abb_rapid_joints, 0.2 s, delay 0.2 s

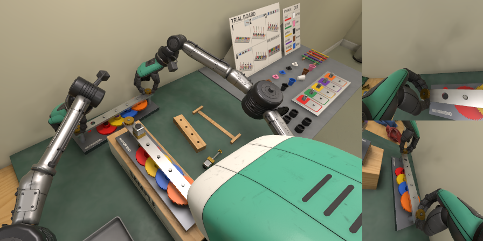R joints 122 25 -87 48 112 -71 -33, 736 -125 92, 0 0 -100, 57 82 0, 21, tips 15 28 124, 24 64 125, 7 65 125, -10 40 65, -21 39 59. L joints 127 28 -91 76 65 -94 80, 704 164 92, 0 0 -100, -80 -60 0, 21, tips 15 -27 124, 24 -63 126, 6 -63 126, -10 -41 66, -21 -39 59. Torso joints 86. Base. Camera 201 189 621, 48 -46 -75, -62 -78 8
T_ROB_R: MoveAbsJ [122.5,25.2,-86.8,47.9,112.1,-71.4,-33.2], vmax, fine, tool0;
T_ROB_R: g_MoveTo 21.5;
T_ROB_R: Set_thumb [14.7,27.6,124.2];
T_ROB_R: Set_index [23.6,63.5,125.2];
T_ROB_R: Set_middle [6.5,64.6,125.0];
T_ROB_R: Set_ring [-9.8,40.1,65.2];
T_ROB_R: Set_little [-21.4,39.4,58.8];
T_ROB_L: MoveAbsJ [126.6,28.4,-91.4,75.6,64.8,-94.2,80.5], vmax, fine, tool0;
T_ROB_L: g_MoveTo 21.3;
T_ROB_L: Set_thumb [15.0,-26.9,124.5];
T_ROB_L: Set_index [24.2,-63.4,126.4];
T_ROB_L: Set_middle [6.1,-63.1,125.6];
T_ROB_L: Set_ring [-9.7,-40.5,65.8];
T_ROB_L: Set_little [-21.1,-39.0,59.2];
Set_torso [85.7];
Set_base [0.0,0.0,0.0];

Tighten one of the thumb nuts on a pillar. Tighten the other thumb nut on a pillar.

T_ROB_R: MoveAbsJ [131.3,30.5,-100.6,66.6,97.2,-60.8,14.4], vmax, fine, tool0;
T_ROB_R: g_MoveTo 5.9;
T_ROB_R: Set_thumb [17.0,41.5,120.9];
T_ROB_R: Set_index [22.5,58.9,123.9];
T_ROB_R: Set_middle [5.6,58.4,122.9];
T_ROB_R: Set_ring [-9.8,40.1,60.6];
T_ROB_R: Set_little [-20.4,39.4,55.8];
T_ROB_L: MoveAbsJ [123.6,38.8,-86.2,82.5,72.1,-76.4,45.5], vmax, fine, tool0;
T_ROB_L: g_MoveTo 4.6;
T_ROB_L: Set_thumb [16.9,-43.8,119.6];
T_ROB_L: Set_index [22.2,-52.4,123.4];
T_ROB_L: Set_middle [6.2,-56.8,122.5];
T_ROB_L: Set_ring [-9.7,-40.4,60.6];
T_ROB_L: Set_little [-20.3,-39.4,54.9];
Set_torso [84.8];
